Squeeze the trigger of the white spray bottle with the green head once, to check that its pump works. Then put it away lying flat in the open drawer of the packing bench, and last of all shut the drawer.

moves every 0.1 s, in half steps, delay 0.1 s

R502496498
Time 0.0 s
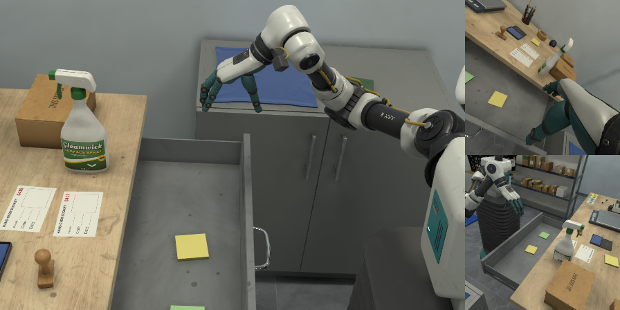C539 R512694531500600500400500499096t515488623i521606624m504606625r487607622l472604602e584706554

R496496498498502502500
R490496501494504503500
R476496504489508507500
R465496509481514512500
R449496515469520517500
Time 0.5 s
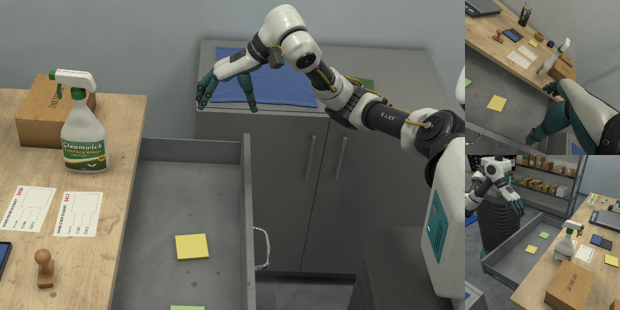C539 R508694532496600492400496505096t515488623i521606624m504606625r487607622l472604602e586706555

R439496519462526519500
R431496520458528524500
R428496520456530526500
R426500523454530526500
R426504525452530528500
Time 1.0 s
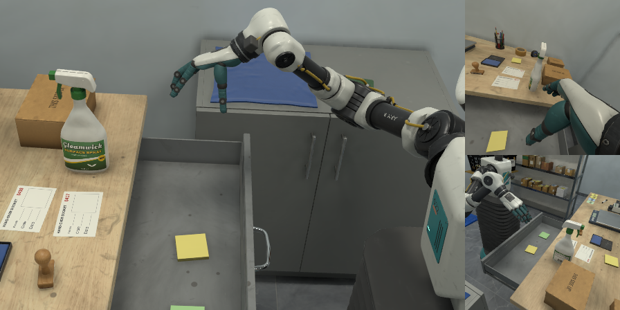C539 R490694536472588461407484532096t515488623i521606624m504606625r487607622l472604602e589707555

R430506526452530528500
R434502524452528528500
R435502520454528528500
R433504518454528530500
R433506518452528530500
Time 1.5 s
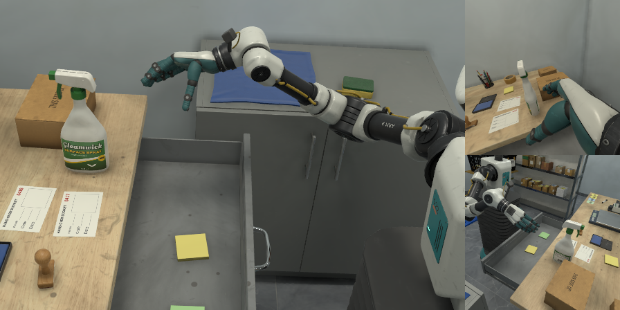C539 R471695542442557441422483560096t515488623i521606624m504606625r487607622l472604602e586717549

R433506518452526530500
R433504514454524528500
R434502508454524528500
R438500501458522528500
R445498495466518523500
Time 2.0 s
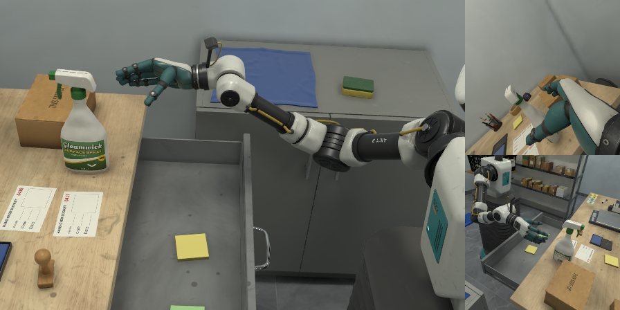C539 R453695546421516441439494579096t515488623i521606624m504606625r487607622l472604602e575727534

R459496492476512518500
R473494490483508512500
R487494493491504507500
hold
hold
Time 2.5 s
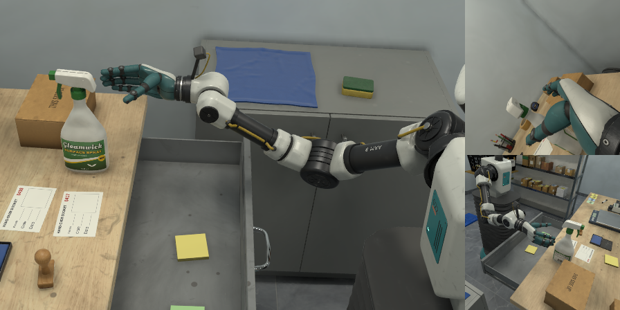C539 R446694545417500445445500583096t515488623i521606624m504606625r487607622l472604602e569729526

hold
hold
R502494496
R504492496
R504492496
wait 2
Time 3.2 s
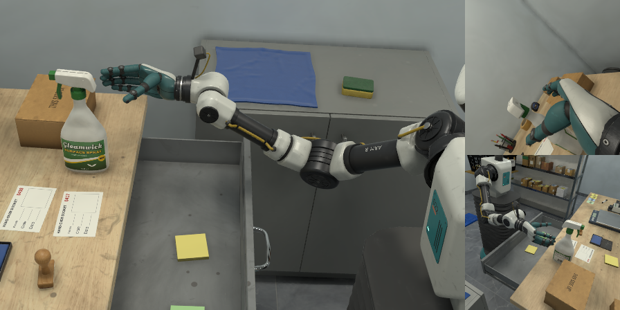C539 R446694544417500445445500583096t515488623i521606624m504606625r487607622l472604602e569729526

R495494492
R487494487
R470494479
R455496472
R447496465
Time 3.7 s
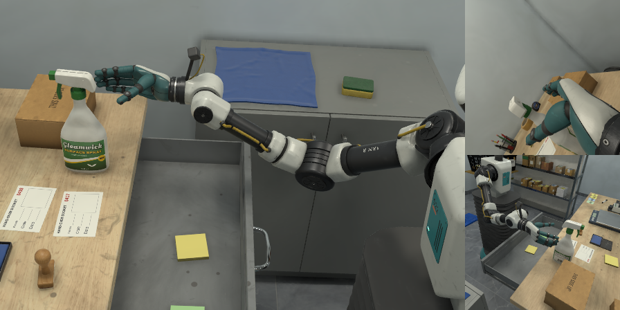C539 R440694541417500444444500583096t515488623i521606624m504606625r487607622l472604602e563727521

R447496463
R455494466
R463494469
R474496478
R485496485
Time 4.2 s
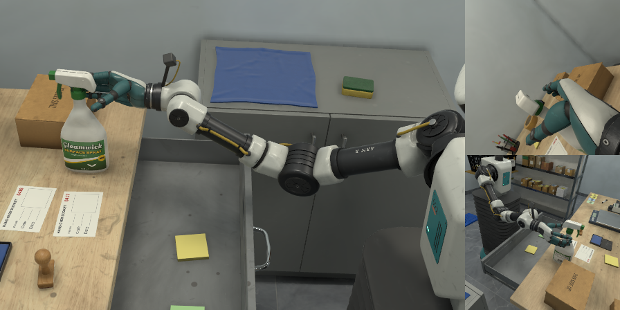C539 R429694533417500444444500583096t515488623i521606624m504606625r487607622l472604602e554722511

hold
hold
R502496498
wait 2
R502496502t500511501i500489501m500488500r500488500l500491504
R503496506
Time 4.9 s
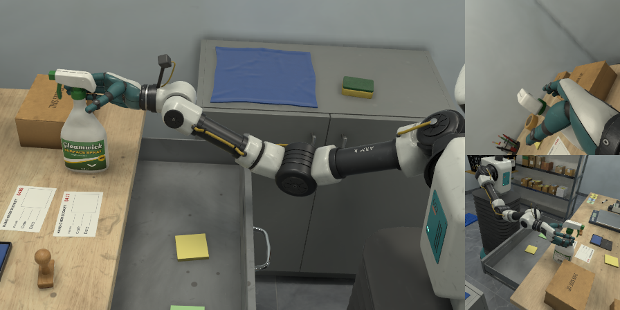C539 R428693533417500445445500583096t515488623i521605624m504606625r487607622l472604602e553721510

Rt500513501i500487501m500488500r500489500l500493504
Rt500512500i500489500m500488500r500489500l501494503
Rt500512500i500488500m500488500r500488500l501483503
Rt500512500i500490500m500488500r500488500l501482502
Rt500511500i500489500m500488500r500488500l500488501
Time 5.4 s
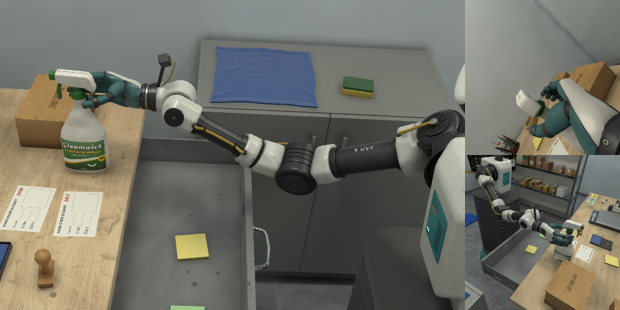C539 R428694534417500445445500583062t515508624i521584626m504585625r488586622l473585610e553720511

Rt500511500i500488500m500488500r500488500l500490500
Rt500509500i500488500m500488500r500488500l500490500
Rt500509500i500492500m500489500r500489500
Rt500509500i500494500m500495500r500495500
Rt500503500i500496500m500496500r500496500
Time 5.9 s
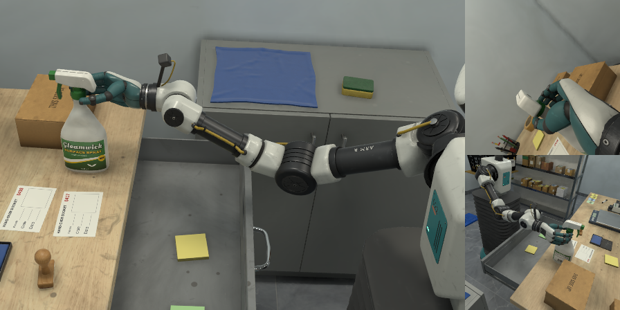C539 R428693534417500445445500583031t515522625i521569626m504568626r488568622l473569609e553720511

Rt500504499i500496499m500499499r500494500l500495500
Rt501514496i500491497m500496498
Rt502523493i500487496m500495498r500496499
Rt503527491i499486496m500494498r500495498
Rt503528491i499486496r500494498
Rt503529490i499483495m500492498r501495498l500498500
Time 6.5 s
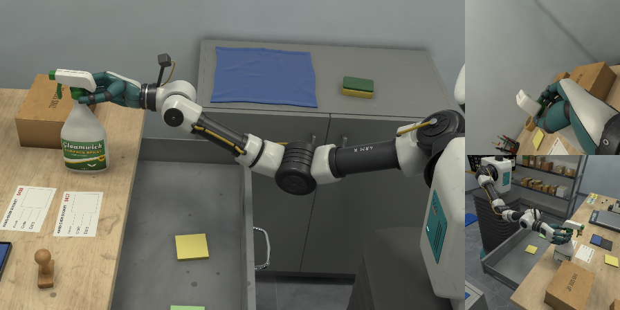C539 R428693534417501445445500583026t515525624i521566625m504565625r488566622l473563609e553720511

hold
R504494498
R504488496
R504482496
R504472496
R504470498
R506472497
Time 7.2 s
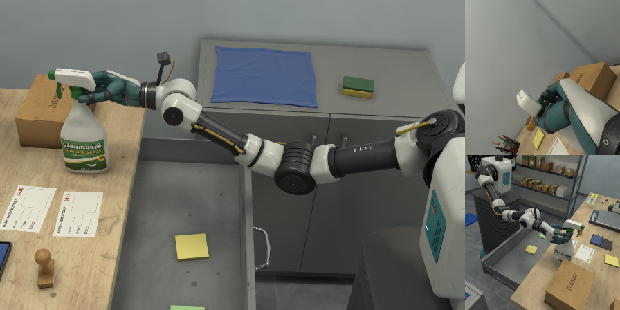C539 R427691534417501445445500583026t514525624i521566625m503565625r488565622l472563609e552720511

R506482497
hold
hold
hold
hold
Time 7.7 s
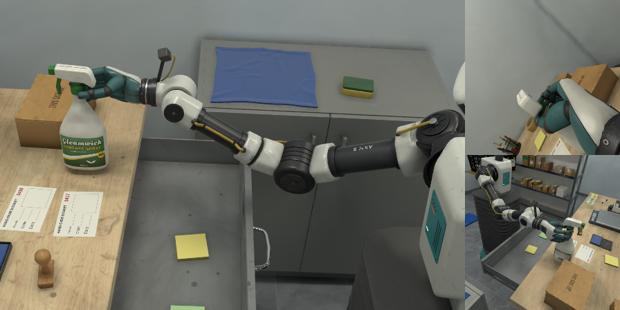C539 R428690534417501445445500583026t514525624i521566625m503565625r488565622l472563609e552719511

R504490496
hold
hold
hold
R507492493500506500500
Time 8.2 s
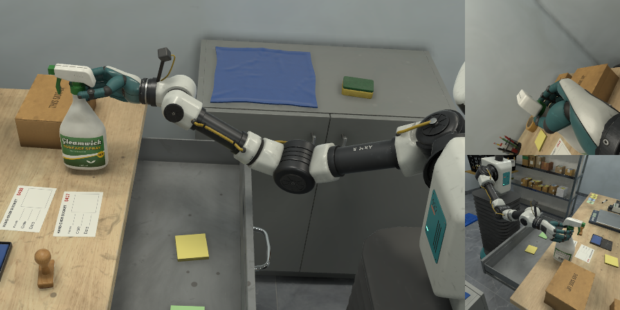C539 R428690534417501445445500583026t514525624i521566625m503565625r488565622l472563609e552719511

R513494491500512500500
R519494484500522500500
R523494482500530502500
R524494476500534502500
R526492474498536502500
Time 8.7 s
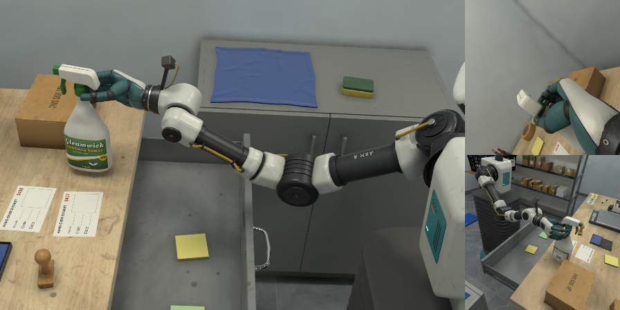C539 R431690531407501462462500593026t514525624i521566625m503565625r488565622l473563609e554726503

R526490474498538502500
R526492474500538500500t505529490r500496499l500498500
R526494474500538500500
R526492476500538502500
R526494476500538502500
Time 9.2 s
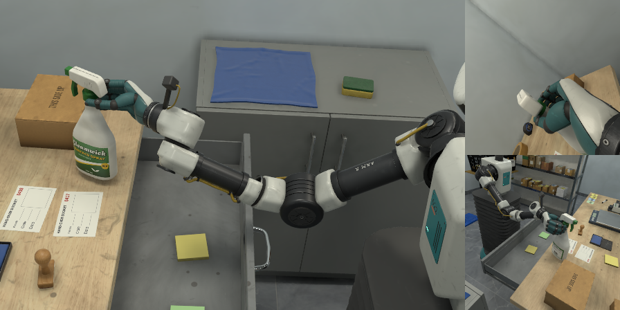C539 R437690527400501494494500600026t515525624i521566625m503564625r487565622l472562609e554729492

R524498476500536502500
R519506482500528500500
R513510489500516500500
R508510495500508500500
R504504498
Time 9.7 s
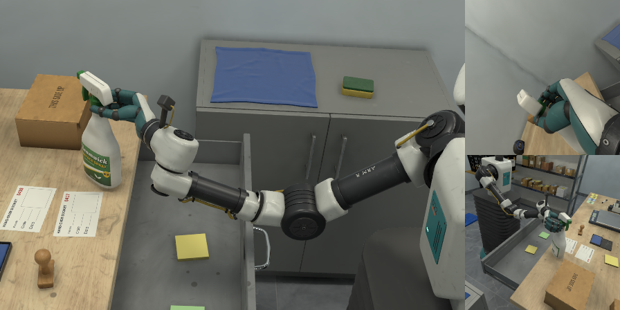C539 R440693524401501514514500599026t515525624i521566625m503564625r487565622l472562609e554729485

R504498498
hold
hold
hold
R502494498
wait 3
R504496498t502518495i500490497m501496498r500498499
R502498498t500503500i500498500m500499500r500499500l500500499
Rt500498500i500502500m500502500r500502500l500502500
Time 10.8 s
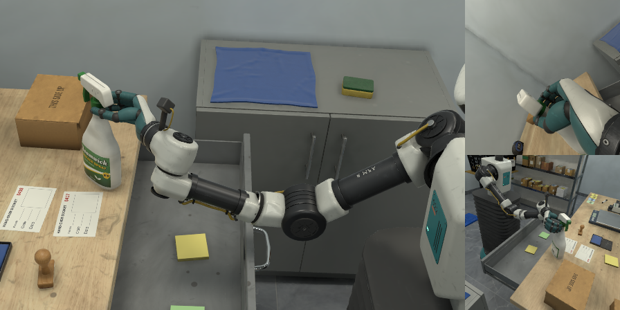C539 R440693524401500515515500599027t515524624i521567626m504565625r488565622l473562609e554729485

Rt500497500i500504500m500504500r500504500l500504500
R502500500t500494500i500508500m500508500r500505500l500510501
Rt500482499i500519499m500514500r500520500l498522501
Rt501471498i500528499m500527500r500530500l499531497
Rt501463495i500527499m500527501r500534500l499530493
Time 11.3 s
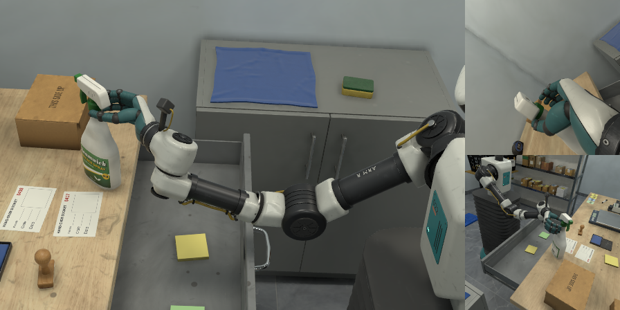C539 R440694524401500515515500599062t515506624i521586625m504580626r487584622l471584610e554729485

Rt500478497m500522500l501519492
Rt499492499i500507500m500515499l501509495
Rt499503501i500503500l500504498
Ri500503499
hold
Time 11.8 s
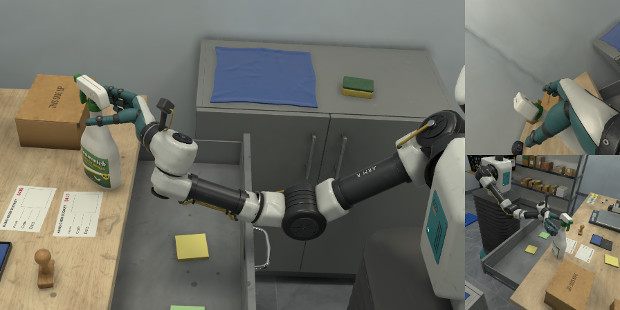C539 R440694524401501515515500599096t515487623i521604625m504606625r487607622l472603603e554729485

hold
Ri500503499
hold
hold
hold
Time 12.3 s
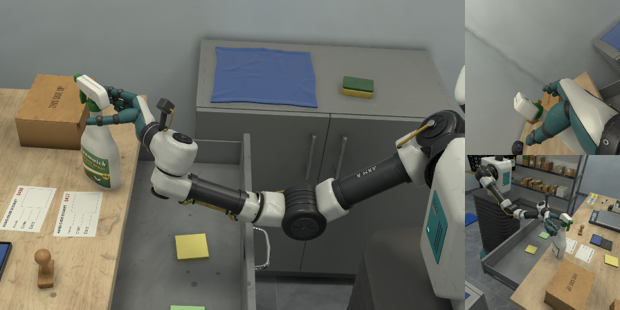C539 R440694524401501515515500599096t515488623i521605625m504606625r487607622l472604602e554729485

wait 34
R502494498502498500500
R502494500502492502500
R500494504502482502500
R501496508502470500500
R501492510502460500500
R501492512504454502500
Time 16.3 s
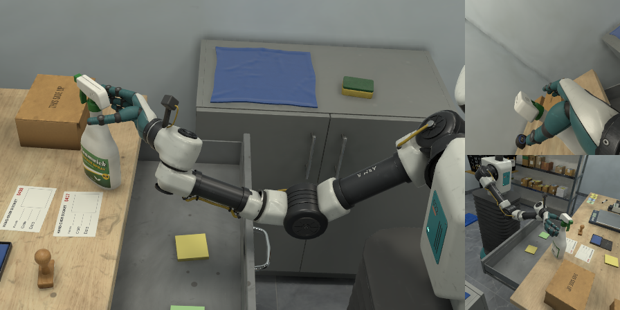C539 R440693525400500499499499600096t515488623i521605625m504606625r487607622l472604602e557732491

R501492510504452502500
R501494508504454502500
R501494506502458502500
R501494506502460502500
R500496504504460500500
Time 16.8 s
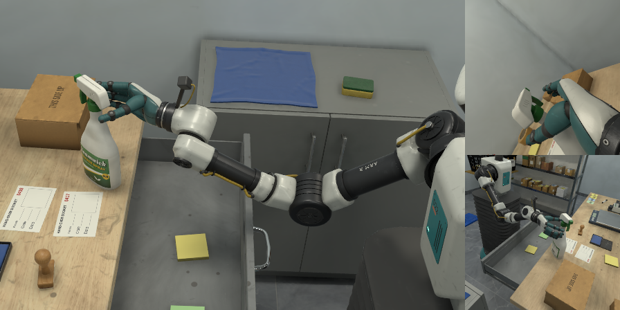C539 R439693526408499461461496592096t515488623i521605624m504606625r487607622l472604602e561733504

R500496502504460500500
R500496500504460500500
R498496500502464500500
R500496500502470500500
R500496500502478500500
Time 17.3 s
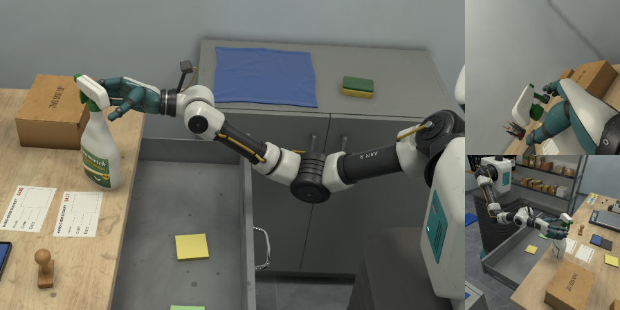C539 R439692526426499433433493574096t515488623i521605624m504606625r487607622l472604602e562728518

R502496500
hold
hold
hold
hold
hold
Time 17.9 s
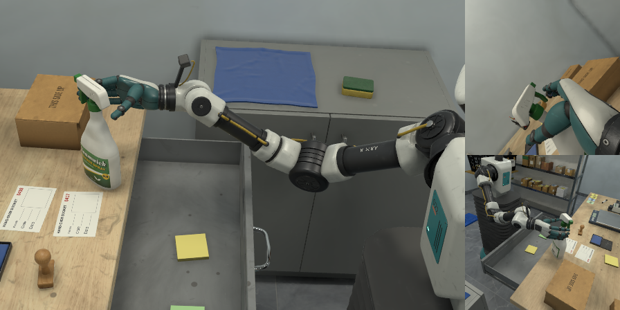C539 R439692526431500428428493569096t515488623i521605624m504606625r487607622l472604602e562726520

R502498498
hold
hold
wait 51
R495498494500492500500
R489498493500488500500
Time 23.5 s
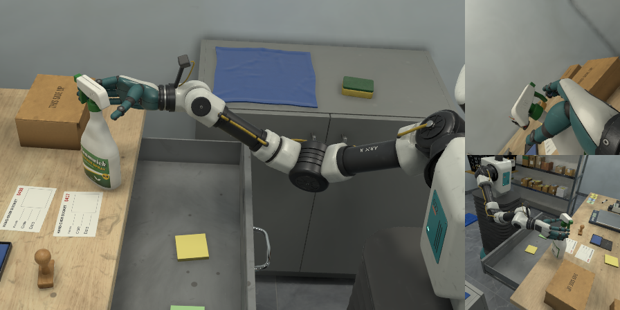C539 R439693526432500427427493568096t515488623i521605624m504606625r487607622l472604602e561726520

R492496495500490500500
hold
R504496496
hold
hold
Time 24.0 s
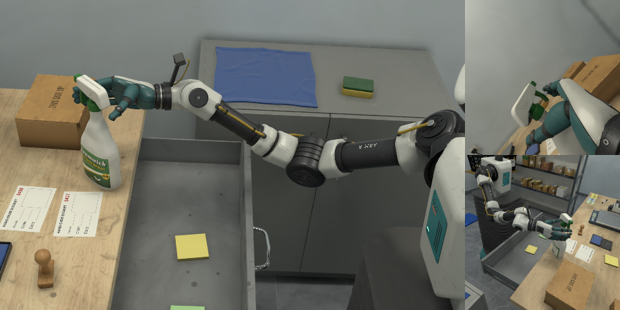C539 R438693525435500424424493565096t515488623i521605624m504606625r487607622l472604602e560723521

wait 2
R504496496t500513502i500493501m500492500r500493500l500495503
R506496495t500518502i500488501m500487500r500488500l501491505
R508496495i500489500m500487500l501491505
R508494495t500512500i500494499m500487500r500489500l501491504
Rt500511500i500507499m500488500r500489500l500490503
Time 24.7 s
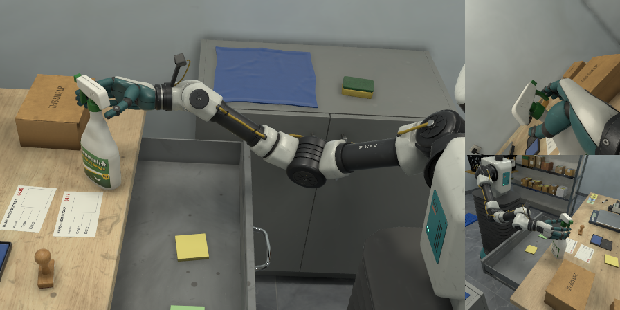C539 R438693525435500424424493565075t515504625i521594626m504594625r487595622l473595607e561724521

Rt500513500m500488500r500489500l500488502
Rt500512500i500506500m500501500r500489500l500488500
Rt500510500i500501500r500488500l500489500
Rt501506499i500493501m500496499r500504500l499508499
Rt501513497i500487502m501487499
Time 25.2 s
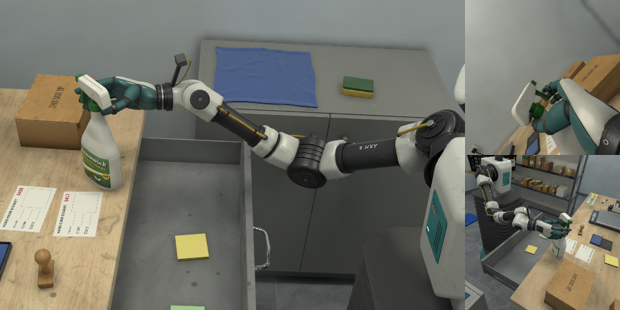C539 R438693525435500424424493565063t515519625i521600626m503592625r487578622l473578609e561724521

Rt502521495i500483502m501483498
Rt502522494i500487501
Rt501524494i500486500m501486498r500497500l500497500
Rt501523493i500486499m501488498r500495500l500495501
Ri500486499m501489498l500495500
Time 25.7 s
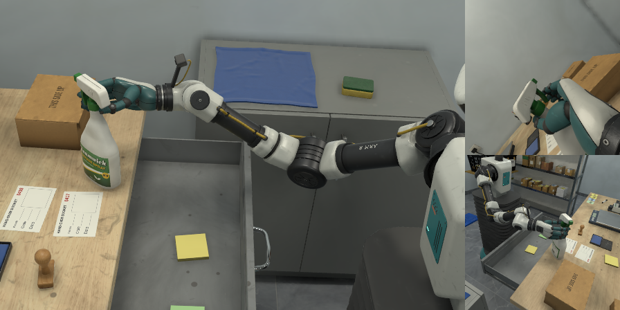C539 R438693525435500424424494565045t516525623i520589627m504580625r487586622l472588609e561724521

Rt501523493i500485498m501490498r500496500l500496500
Rm501489498r500497500l500497500
Rl500498500
hold
R504490498
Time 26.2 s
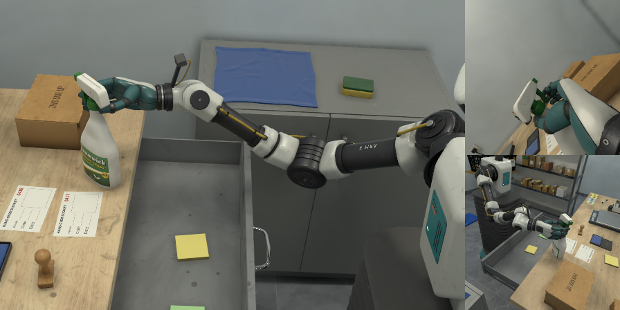C539 R438693525435500424424494565044t515524624i520587626m504579625r488580622l472582609e561724521

hold
hold
Rt501519495i501489500m500492499
Rt499505501i501504498m500500499r500503500
R504492496t500477502i501521494m500516498r500515499l499509498
Rt502450490i501538484m501541489r500530494l498523492
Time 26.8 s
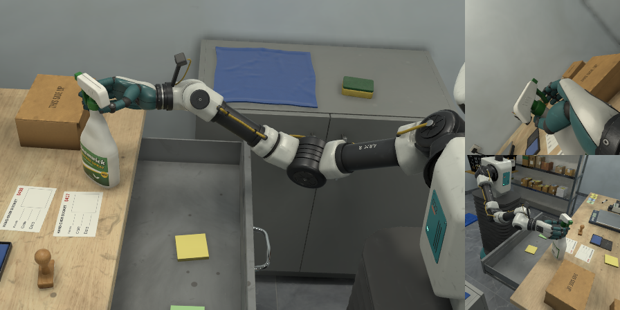C539 R438693525435500424424494565050t514522625i521590625m503582625r487581622l472582609e561724521

Rt503449484m501540486r500539487l498532485
Rt500462482r500536484l498530482
Rt499482488i500510494l500518487
Rt499494494m500507495l500510491
Rt500498497r500503497l500506494
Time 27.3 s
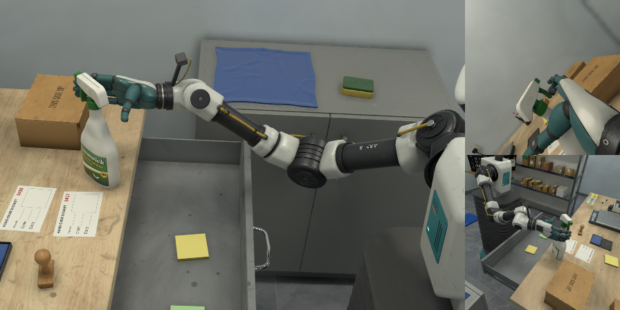C539 R438692525435500424424493565096t515465608i521628609m504626611r487629606l470620590e561724521

R504502496502500500500t500504504i500497503m500499501r500495504l501500500
R504512496504500496500t500506504i500495503m500497502
R504530496507502491500t500502503i500494504m500496504r500497503
R501550494513504485500t500503501m500499500r500499502l500499501
R501566492516506480500t500508505i500493504m500498501
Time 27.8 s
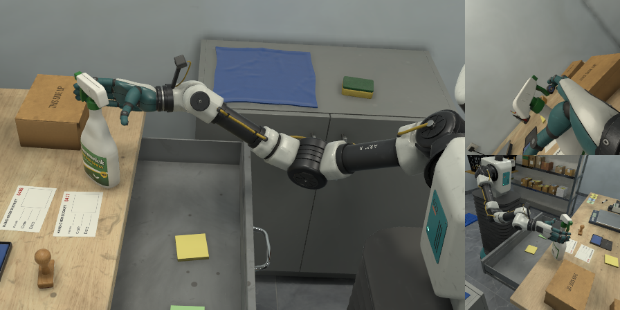C539 R439697524435505425424494565096t515468611i521625611m504626611r487625609l471621589e561726520

R501572494516506479500t500501501i500501499m500501500r500499501
R501574494516506477500t500504503i500498501m500498502
R499572492516506479500t500495498i500503499m500499502
R499562492515504483500t500500501i500500501m500499500
R499544494511502487500t500506504i500496503m500498501
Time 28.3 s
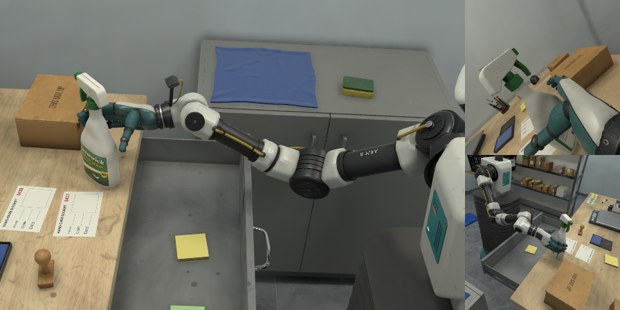C539 R438717523434528430427499568096t515471613i521623612m504625613r487625610l471619590e562729515

R502522498507502491500t500499499i500501500m500500501
R502506498m500500501
Ri500503498
hold
hold
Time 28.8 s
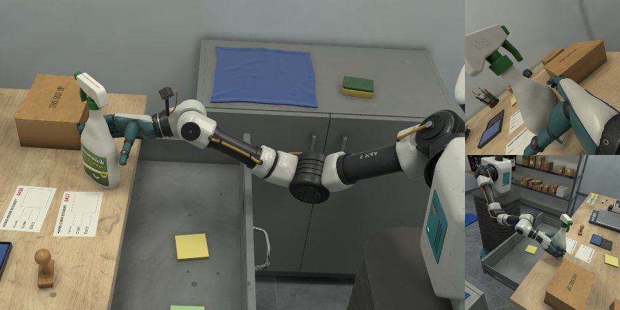C539 R438723523435534432428500569096t515470612i521624612m504624614r488625610l471619590e562730514

hold
hold
R502498498
hold
hold
R502496498
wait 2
R502494496t500506505i500488509m500488509r500488509l501488510
R503492494t500511507
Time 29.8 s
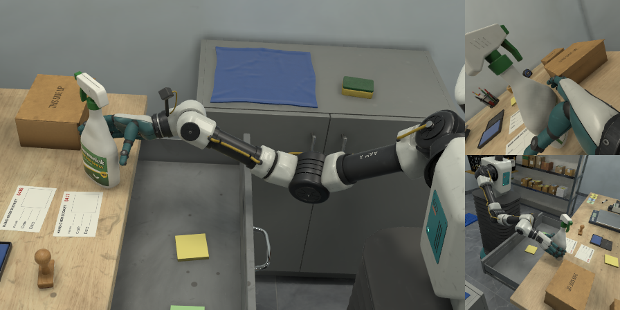C539 R438723523435534432428500569096t515471613i521622614m504623615r487623611l471617592e561729514

R503492494i500486509m500487508r500487508l501488509
Rt500507504i500484507m500486505r500486505l500489507
Rt500504502i500496501m500487503r500487503l500490505
Rt500503502m500489502r500490502l500489505
Rt500507503m500488500r500486501l500489504
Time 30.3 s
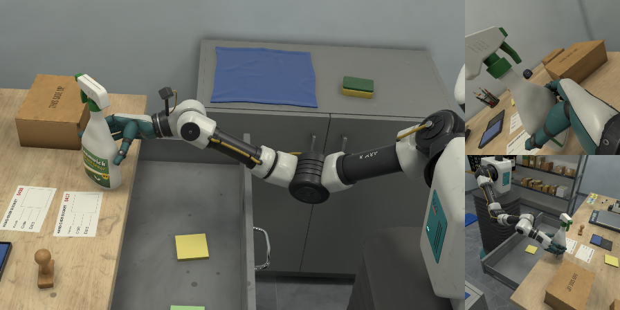C539 R438722523435534432428500569096t515483620i521608622m504602625r488602621l473594607e561730513

Rt500512504m500499500r500499500l499494502
Rt500506502i500502499m500499500r500501500l499500500
Rt500514504i500496502m500498501r500503500l499513495
Rt500524504i499490503m500492500r500498501
Rt500532504i499485504m500488500r500495501l500510496
